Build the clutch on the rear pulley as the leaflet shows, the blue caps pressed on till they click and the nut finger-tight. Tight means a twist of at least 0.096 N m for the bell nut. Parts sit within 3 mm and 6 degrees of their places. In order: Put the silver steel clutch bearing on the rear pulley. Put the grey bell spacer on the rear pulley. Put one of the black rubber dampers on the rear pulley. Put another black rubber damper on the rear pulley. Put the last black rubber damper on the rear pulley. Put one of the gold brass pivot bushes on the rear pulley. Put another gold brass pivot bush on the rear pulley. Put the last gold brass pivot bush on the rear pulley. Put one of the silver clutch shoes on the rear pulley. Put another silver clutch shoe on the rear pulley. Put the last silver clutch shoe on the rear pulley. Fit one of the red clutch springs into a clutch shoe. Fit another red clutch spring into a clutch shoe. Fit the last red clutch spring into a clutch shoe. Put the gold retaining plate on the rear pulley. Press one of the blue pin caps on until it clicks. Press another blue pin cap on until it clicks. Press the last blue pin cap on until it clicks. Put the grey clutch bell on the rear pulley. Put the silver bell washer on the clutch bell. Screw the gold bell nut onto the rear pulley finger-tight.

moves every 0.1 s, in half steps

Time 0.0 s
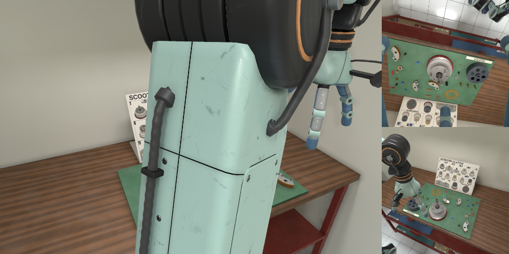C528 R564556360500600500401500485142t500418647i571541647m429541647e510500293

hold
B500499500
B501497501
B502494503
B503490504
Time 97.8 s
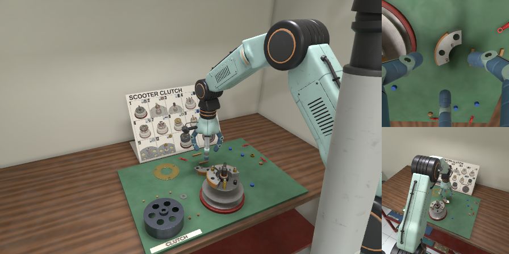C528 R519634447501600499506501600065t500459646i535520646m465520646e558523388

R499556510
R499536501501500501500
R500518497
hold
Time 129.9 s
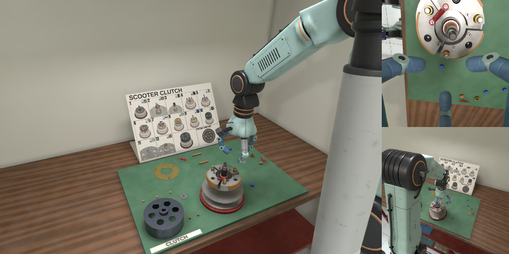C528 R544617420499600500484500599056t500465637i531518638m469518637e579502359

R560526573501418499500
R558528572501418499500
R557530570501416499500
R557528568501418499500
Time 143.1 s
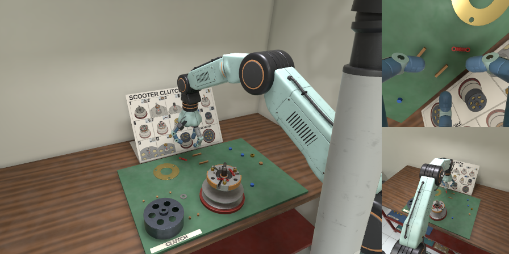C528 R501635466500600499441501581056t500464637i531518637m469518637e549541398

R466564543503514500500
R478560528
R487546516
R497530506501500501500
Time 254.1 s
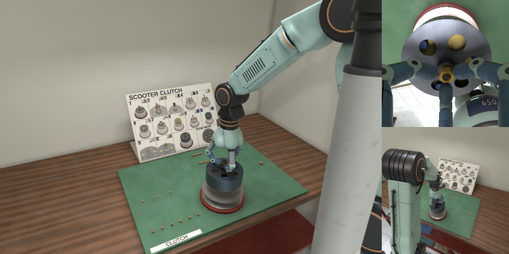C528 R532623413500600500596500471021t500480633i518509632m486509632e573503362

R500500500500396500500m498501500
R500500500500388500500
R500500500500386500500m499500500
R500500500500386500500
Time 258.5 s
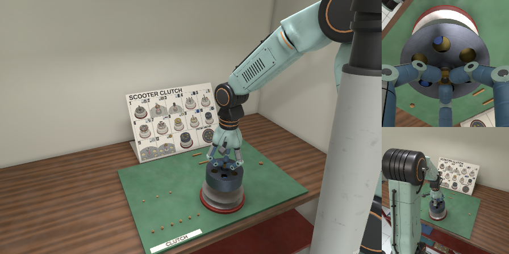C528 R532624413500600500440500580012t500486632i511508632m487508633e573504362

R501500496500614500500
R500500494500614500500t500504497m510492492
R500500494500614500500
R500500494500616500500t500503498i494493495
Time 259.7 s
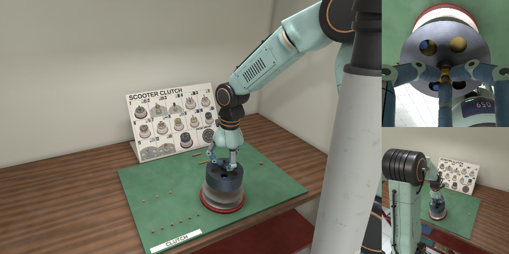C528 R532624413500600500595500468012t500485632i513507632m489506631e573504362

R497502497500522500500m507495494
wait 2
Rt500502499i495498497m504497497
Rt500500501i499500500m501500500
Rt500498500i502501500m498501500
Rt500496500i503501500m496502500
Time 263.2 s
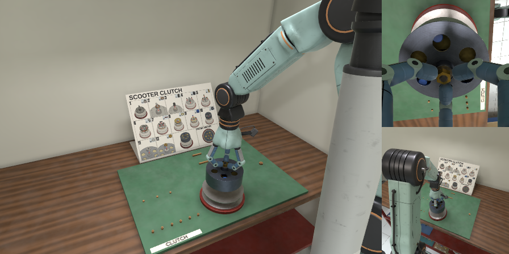C528 R532624413500600500475500403019t500481632i516508632m487508631e573504362

R499502499500412500500m499500501
R500500500500460500500
hold
Rm498501500
R500500500500500500500i500501501m497501501
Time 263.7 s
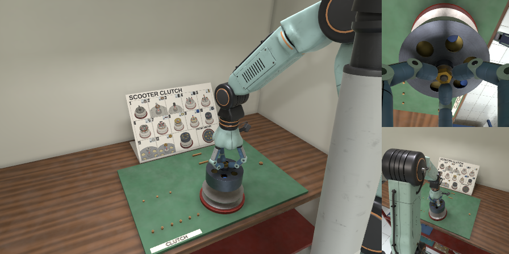C528 R532624413500600500515500401020t500481632i516508632m486508631e573504362

hold
Rm498501501
Rt500505500i496498500m504498501
hold
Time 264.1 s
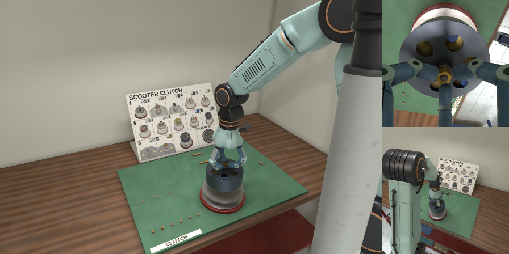C528 R532624413500600500515500401018t500483633i515509633m485508633e573504362

Rt500500501i496497500
Rt500498500i499500500m505497500
R500500497500526500500t500503498i497498498m503498498
R499502499500570500500t500508495i492495494m508496494
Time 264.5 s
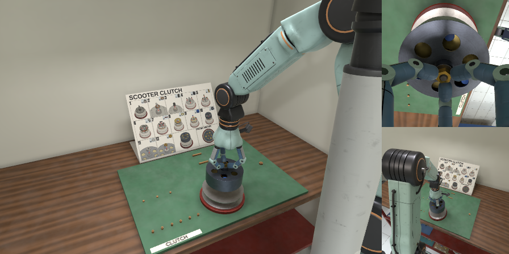C528 R532624413500600500499500400014t500482633i513507633m489506633e573504362

R500502500500598500500t500510494i489494492m509495492
R501500499500606500500t500511494i489494492m510494492
R501500499500608500500t500511493i489493491m512494490
R501500499500610500500t500512492i489492491m514493489
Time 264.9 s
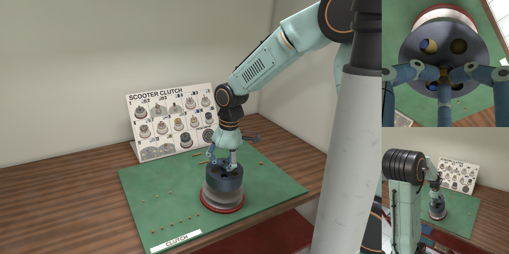C528 R532624413500600500427500431012t500484632i510508631m488505632e573504362

R501500499500608500500i490491491
R503500497500610500500
R503500497500610500500t500511493m515494489
R501500496500608500500
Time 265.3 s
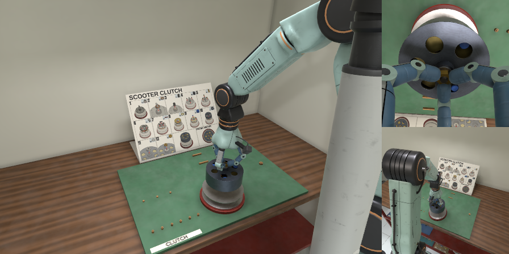C528 R532624413500600500400500508012t500485632i510508631m487505632e573504362

R503500494500610500500
R503500494499610501500i491490492
R501500493499608501500
R501500493499608499500
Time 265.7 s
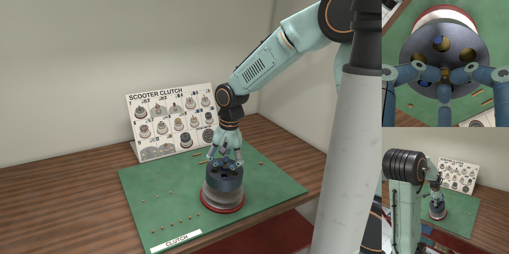C528 R532624413500600500431500572012t500486632i510509631m487506632e573504362

R500500494499610499500
R500500494500610500500i491488491m516493488
R499500493500610500500
R499500493500610500500
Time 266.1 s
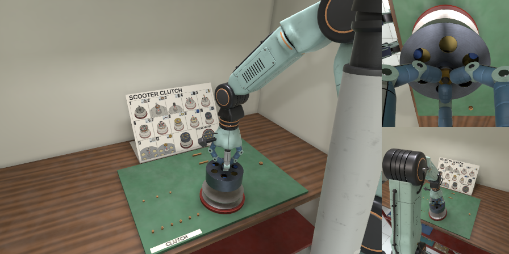C528 R532624413500600500518500598012t500486631i511509632m488507632e573504362

R499500493500596500500
R499500493500574500500
R500500494500560500500
R499500496500554500500t500508495m515491487
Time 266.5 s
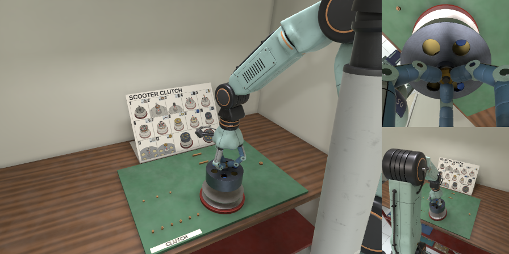C528 R532624413500600500567500574012t500486632i513508632m489509632e573504362

R499500496500550500500
R497500497500544500500
R497500497500538500500i486490490m513489488
R496500496500536500500
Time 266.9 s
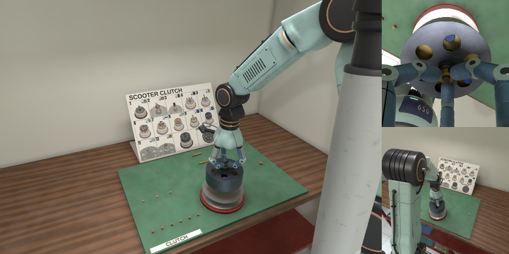C528 R532624413500600500587500548014t500486632i515507633m490510632e573504362

R496500496500536500500
R496502499500536500500
R496502499500528500500t500509493i483493489m512487488
hold
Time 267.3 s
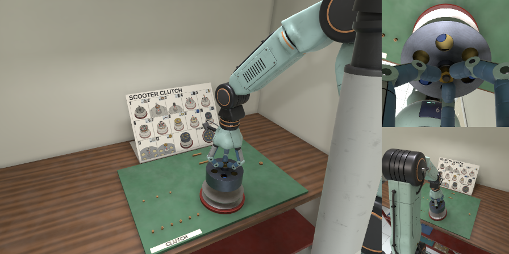C528 R532624413500600500596500529014t500485633i516505633m491510632e573504362

hold
hold
R496502499500514500500i482495488m511485488
R496502499500528500500
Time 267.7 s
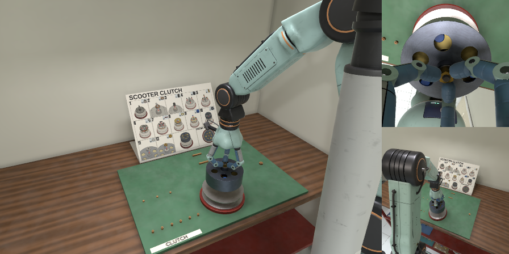C528 R532624413500600500598500520014t500486632i516505633m490510632e573504362

R496502499500532500500i481496488m510485488
R499502499500530500500
R499502499500518500500i480497488m510484488
hold
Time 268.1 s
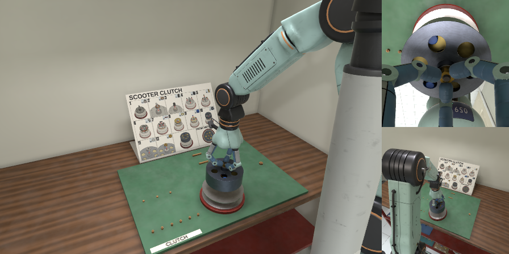C528 R532624413500600500600500503013t500486632i516505633m489507632e573504362

hold
R499504499500512500500i479498487m512489489
R499502499500526500500
R499502499500532500500
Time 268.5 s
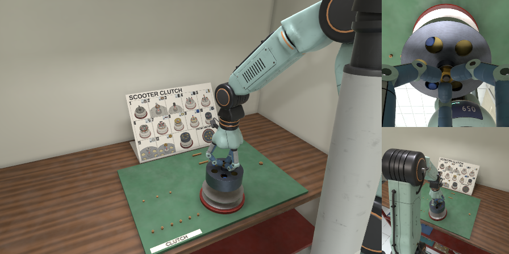C528 R532624413500600500599500490012t500486631i514508633m489506632e573504362

R500502500500530500500
R500502500499516501500
R499502499500504500500
hold
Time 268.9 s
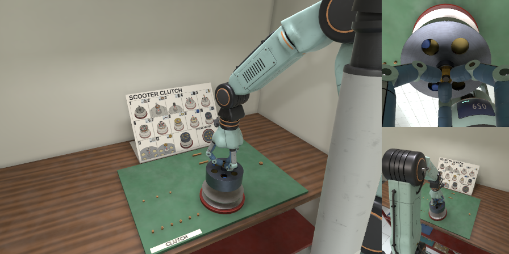C528 R532624413500600500598500479011t500486631i513508632m489506632e573504362

R499502499500500500500
R499502499500502500500
R499502499500512500500
R499502499500524500500
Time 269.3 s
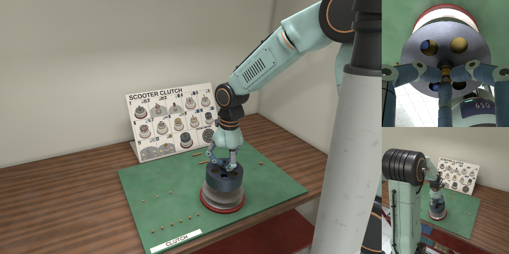C528 R532624413500600500596500472011t500486631i513508632m489506632e573504362

R499502499500532500500t500508496
R499504499500530500500
R500504497500518500500
hold
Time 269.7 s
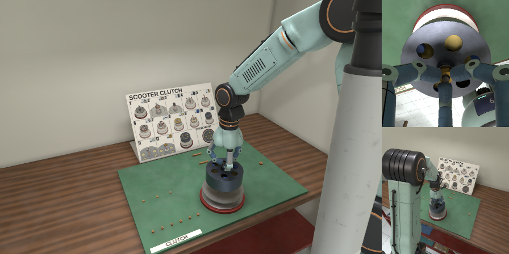C528 R532624413500600501590501456012t500486632i513507632m489506632e573504362

hold
Rt500506496i487495491m509492492
Rt500502499i495499498m503497498
R499504499t500499500i501500500m499501500
Rt500497500i503502500m497502500
Rt500494500i504503500m495503500
Rt500491501i506505500m491505501
R500500500t500494501m493504501
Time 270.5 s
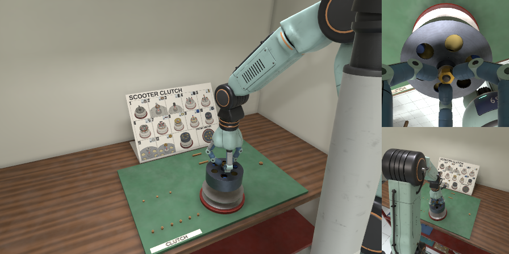C528 R532624413500600500590500456023t500480632i518510632m485509632e573504362

Ri502502500
hold
hold
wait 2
R500500500500490500500t500502499i498499499m502498499
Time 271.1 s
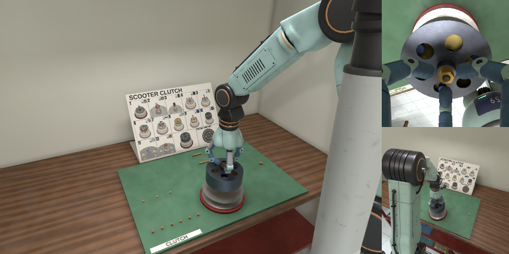C528 R532624413500600500590500456030t500477633i520512632m480512633e573504362

R500500500500482500500t500505498i494496497m506496497
R500500500500488500500t500505500i496498500m504497500
Ri497498501m503498501
Rt500503501i498499502m503499502
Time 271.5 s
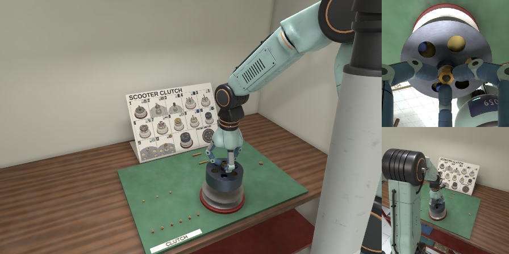C528 R532624413500600500593500464020t500481632i516509632m484509632e573504362

Rt500503501i497498501m504498501
Rt500504500i498499500m504498500
Rt500504500i501500500m505497500
Rt500500499i498499499m501499499
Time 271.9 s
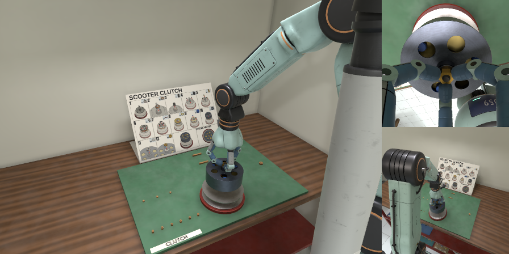C528 R532624413500600500593500464014t500485633i515509633m489507633e573504362

Rt500503497i492496495m506497495
Rt500506495i488493492m509495492
R500500500500502500500t500507495i488493492
R500498500500514500500
R500498500500530500500i490494493
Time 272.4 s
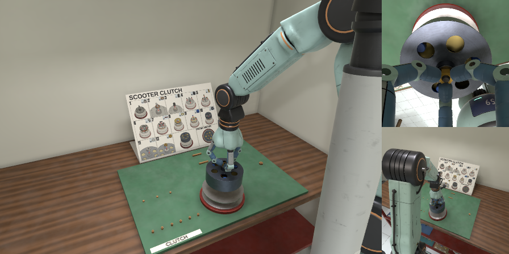C528 R532624413500600500591500459012t500485631i514507632m490506631e573504362

R500500500500536500500
R500500500500534500500t500508496i487494492m510493493
R500500500500520500500t500509494i485494490m510492491
Rt500510493i483494488m511490490
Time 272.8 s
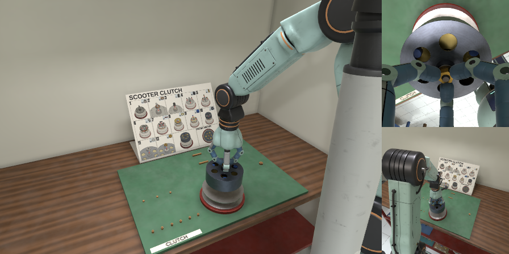C528 R532624413500600500580500440013t500485632i515506633m490508632e573504362

R500500500500502500500
hold
Ri482495488
Rt500512491i480493485m513488487
R500500500500504500500t500515489i476492481m516486483
R500500500500508500500t500516489m517485483
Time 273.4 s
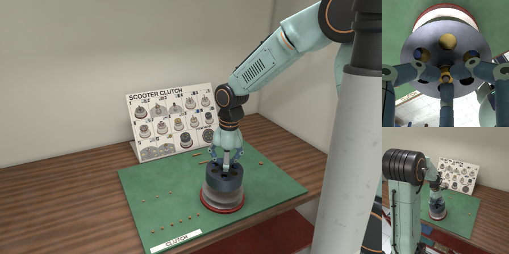C528 R532624413500600500579500439013t500485632i516506633m491508632e573504362

R500500500500508500500i475491480
R500502500500508500500
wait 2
Rt500512491i480494485m514489487
Rt500504497i492498496m505495496
Rt500499500i501500500m499500500
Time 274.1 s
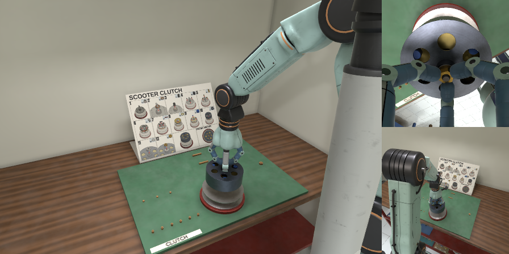C528 R532624413500600501577500436014t500485632i516506633m491508632e573504362

Rt500497500i503502500m497502500
Rt500494500i504503500m495503500
Rt500491501i506506500m489504500
Rt500494500i505506500m491503500
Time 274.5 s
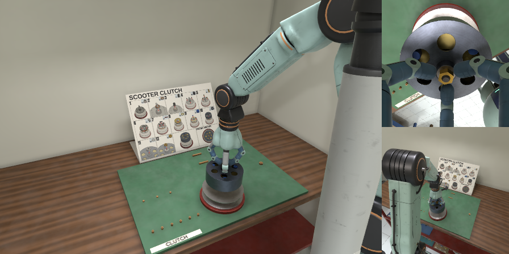C528 R532624413500600500577500436027t500477633i521510633m484511632e573504362

Rt500498500i501503500m494501501
R500496500i499501500
R499482499500498500500i498500500
R500464497500494500500t500494500i504503500m495502500
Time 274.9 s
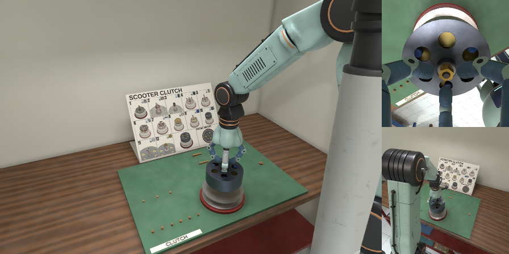C528 R532622413500600500577500437031t500477632i521512633m480512633e574503361

R500448497500490500500t500489504i514509510m485508510
R501438499500488500500t500481512i517510512m482510512
R501438499499488499500t500480513i515508511m485509511
R500442500499488499500t500486509i509505505m490506505
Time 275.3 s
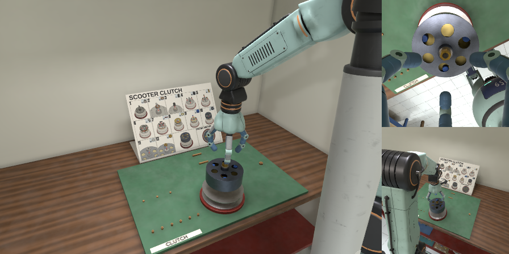C528 R532608412500600500583500444072t500455645i538522645m462522645e578500355

R500456500499492501500i505503503
R501472501499496501500m497501501
R501486501
hold
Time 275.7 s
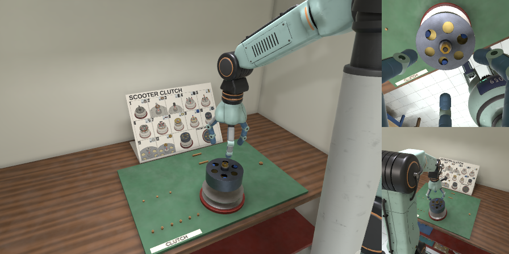C528 R532603412499600500584500446080t500452646i542524647m458524646e581500352

hold
hold
hold
hold
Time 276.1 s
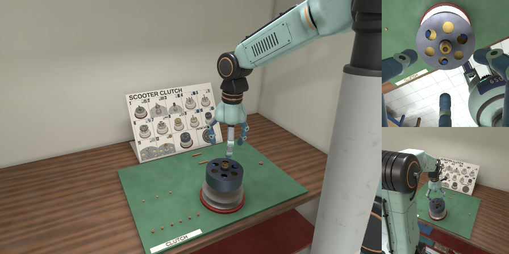C528 R532603412499600500584500446080t500452646i542524647m458524646e580500352

hold
hold
hold
hold
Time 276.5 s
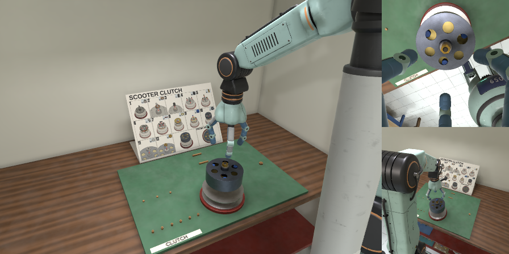C528 R532603412500600500584500446080t500452646i542524647m458524646e580500352

done
